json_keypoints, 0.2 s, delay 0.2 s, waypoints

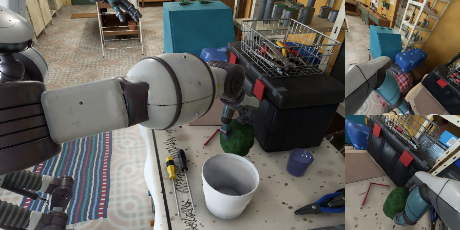R 868 -245 146, 0 0 -100, 92 39 1, 51, tips 21 13 153, 22 112 155, 8 55 79. L 571 299 365, 59 -47 -65, -48 -86 17, 119, tips 21 13 152, 30 -130 154, 6 -130 154. Camera 557 -824 648, 14 80 -58, 99 -17 0
{"right": {"points": [867.7, -245.2, 265.9, 835.8, -258.9, 145.7, 900.9, -231.2, 146.1], "thumb": [21.4, 12.7, 153.2], "index": [21.6, 112.3, 155.4], "middle": [8.5, 55.4, 78.7]}, "left": {"points": [499.8, 355.3, 443.5, 537.6, 239.6, 377.0, 604.7, 358.9, 352.9], "thumb": [21.4, 13.5, 151.9], "index": [30.0, -129.6, 153.6], "middle": [5.8, -130.1, 154.5]}}

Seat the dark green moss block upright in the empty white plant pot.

{"right": {"points": [863.1, -257.6, 324.4, 836.8, -268.0, 204.5, 888.1, -246.2, 204.3], "thumb": [21.9, 29.5, 151.6], "index": [22.6, 96.2, 155.8], "middle": [8.5, 55.5, 78.2]}, "left": {"points": [499.7, 355.0, 443.3, 537.4, 239.4, 376.7, 604.5, 358.7, 352.6]}}
